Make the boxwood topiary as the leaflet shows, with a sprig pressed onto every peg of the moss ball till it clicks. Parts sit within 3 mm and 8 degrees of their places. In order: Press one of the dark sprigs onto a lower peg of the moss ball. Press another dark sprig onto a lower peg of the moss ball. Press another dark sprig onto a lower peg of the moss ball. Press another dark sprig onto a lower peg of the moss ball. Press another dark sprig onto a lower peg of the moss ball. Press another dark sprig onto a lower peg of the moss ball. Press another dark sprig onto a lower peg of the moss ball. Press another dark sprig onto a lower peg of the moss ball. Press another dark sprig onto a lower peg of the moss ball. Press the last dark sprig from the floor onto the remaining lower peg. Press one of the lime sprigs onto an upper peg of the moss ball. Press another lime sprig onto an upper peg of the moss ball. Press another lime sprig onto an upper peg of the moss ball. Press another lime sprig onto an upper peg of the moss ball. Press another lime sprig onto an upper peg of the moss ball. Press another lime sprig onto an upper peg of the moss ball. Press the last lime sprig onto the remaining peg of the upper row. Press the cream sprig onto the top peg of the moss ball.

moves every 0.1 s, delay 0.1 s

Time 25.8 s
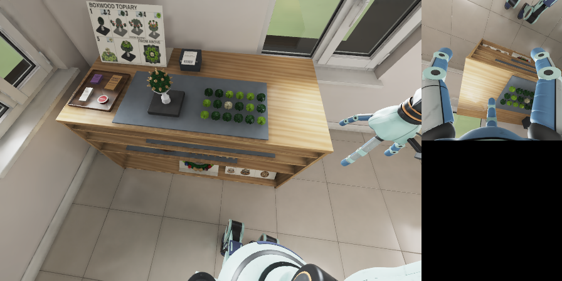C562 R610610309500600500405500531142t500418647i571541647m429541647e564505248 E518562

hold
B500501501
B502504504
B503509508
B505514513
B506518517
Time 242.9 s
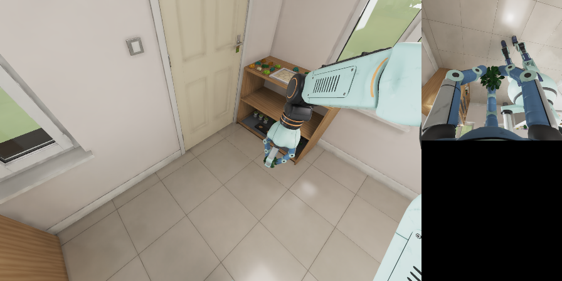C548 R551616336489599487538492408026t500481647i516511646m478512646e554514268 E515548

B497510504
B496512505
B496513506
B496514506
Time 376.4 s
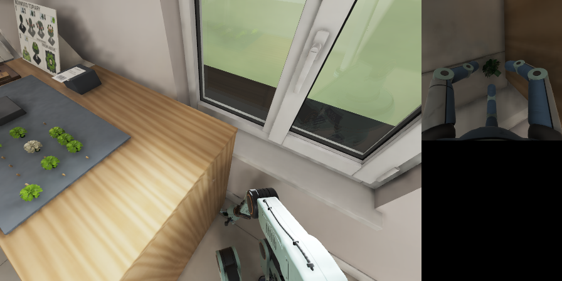C550 R527796342468592522474469591054t500465647i531518647m470517647e547654307 E488550

hold
hold
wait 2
Rt500501500i499499500m501500500
hold
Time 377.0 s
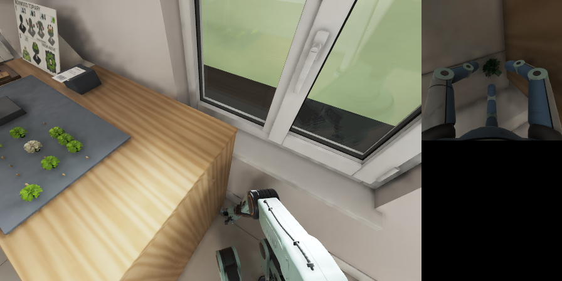C550 R527796342468592521475471592053t500465647i530517647m470517647e547654307 E488550

R499501500
R499503501
R498504501500501500500
R498504501
R498504502
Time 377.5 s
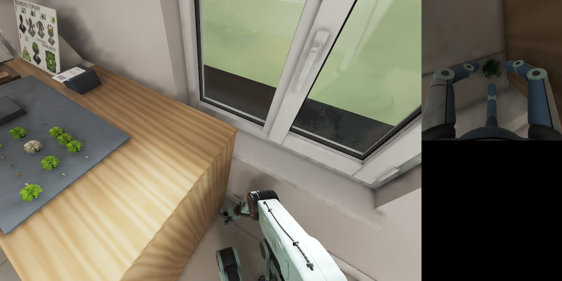C550 R527797343468592521476471593052t500466647i530517647m471517647e547656306 E488550

R498505502
R498505501
R498505502
R498505502
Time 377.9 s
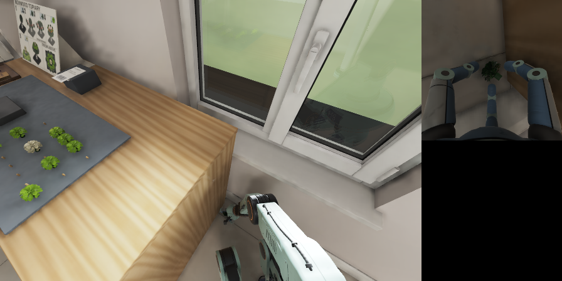C550 R526799343468593521476471593052t500466647i530517647m471517647e546659303 E488550

R498505501
R499504502
R499503501
R499503500
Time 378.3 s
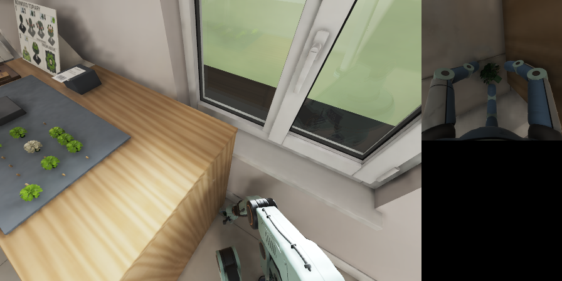C550 R525801344468592521476471593052t500466647i530517647m471517647e546662300 E488550

hold
hold
hold
R500501501
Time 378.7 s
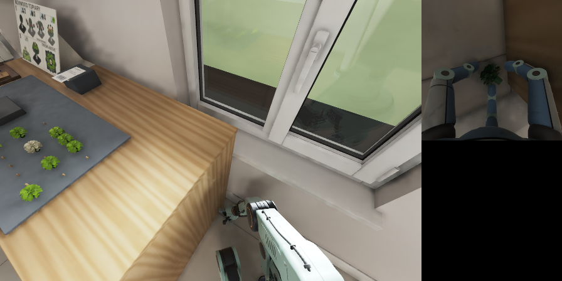C550 R525802344468592521476471593052t500466647i530517647m471517647e546663299 E488550

hold
hold
R500501500
hold
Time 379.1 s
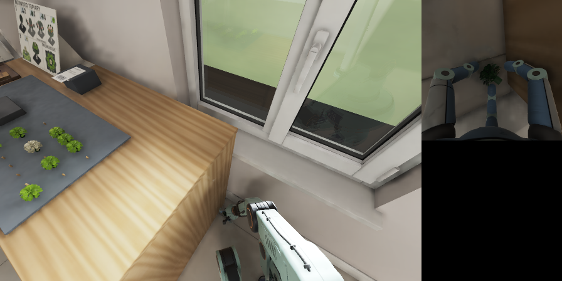C550 R525802344468592521476471593052t500466647i530517647m471517647e547664299 E488550

hold
hold
Rt500506500i495497500m505497500
hold
Rt500506500i495497500
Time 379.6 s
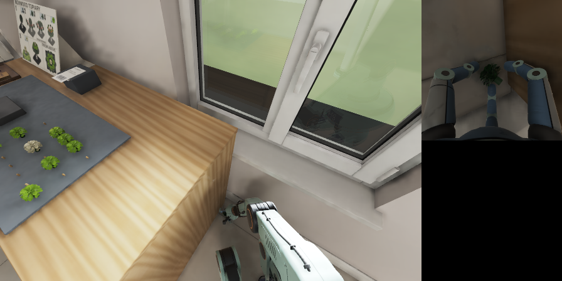C550 R525802344468592521476471593047t500469647i528515647m473516647e547664298 E488550

Rt500506500i495497500m505497500
Rt500506500i495497500m505497500
Rt500504500i495497500m501499500
Rt500503498i496498498m503497498
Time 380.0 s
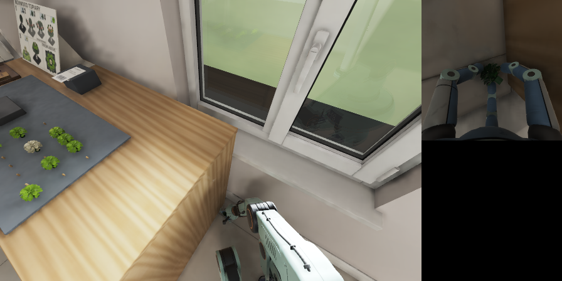C550 R525802344468592521476471593037t500474648i523513647m476514647e547664298 E488550

Rt500504497i495497497m505496497
Rt500504498m506496498
hold
hold
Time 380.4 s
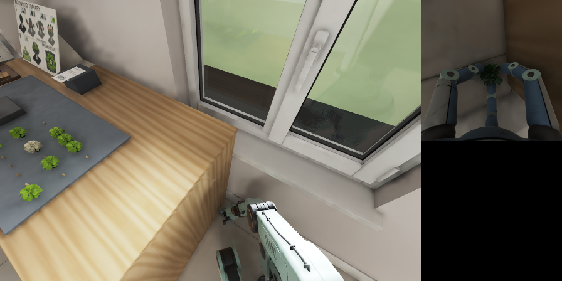C550 R525802344468592521476471593036t500474646i522513646m477514647e547664298 E488550

R500499500
hold
R501497499
R502496498
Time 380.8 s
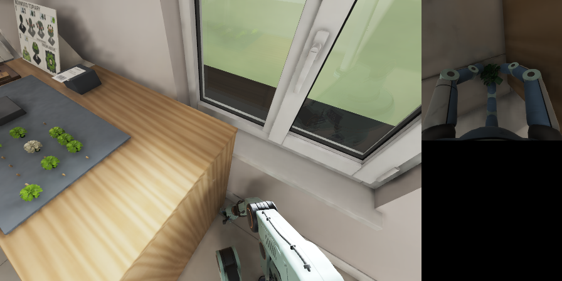C550 R525802344468592521476471593036t500474647i522513646m477514647e546663300 E488550

R502495499
R501495499
R502494499499500500500
R502493499
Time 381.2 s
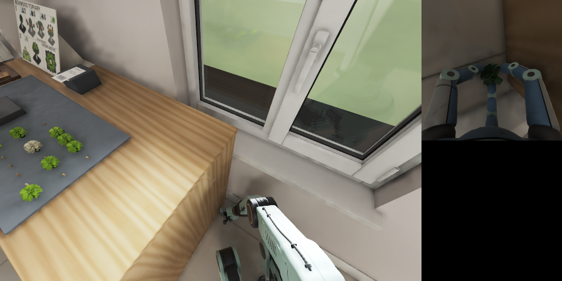C550 R526800344468592521476471593036t500474647i522513646m477514647e547659303 E488550

R502494499
R502494499
R502495498
R502496499
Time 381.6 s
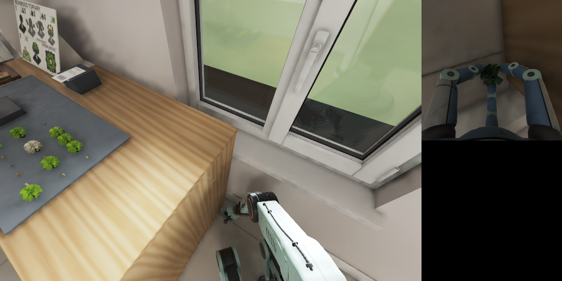C550 R527797343468593520476471593036t500474647i522513646m477514647e547655306 E488550

R501497500
R500498499
hold
hold
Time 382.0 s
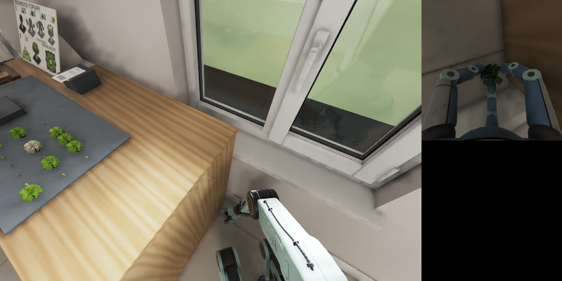C550 R527796343468593520476471593036t500474647i522513646m477514647e547654307 E488550

Ri497497499m505497498
hold
hold
B497500500
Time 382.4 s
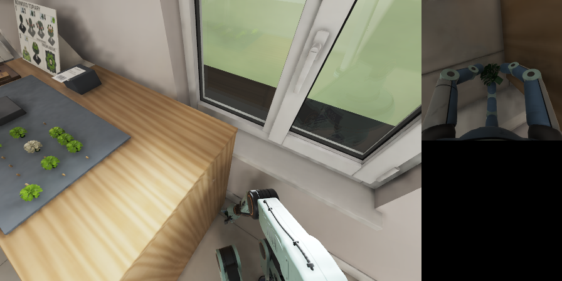C550 R527796343468593520476472593036t500474647i523512647m477514647e547654307 E488550

B490500500
R500499500 B479500500
B467500500
B457500500
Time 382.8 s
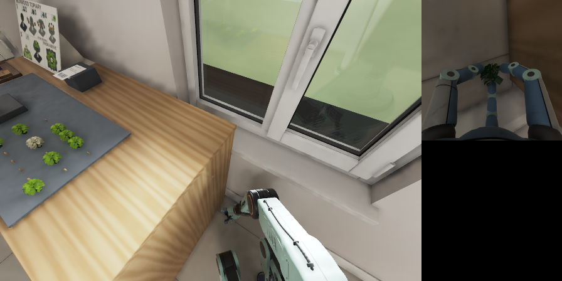C550 R527796343468593520476472593036t500474647i523512647m477514647e547654307 E488550

B449500500
B443500500
B437500500
B435500500
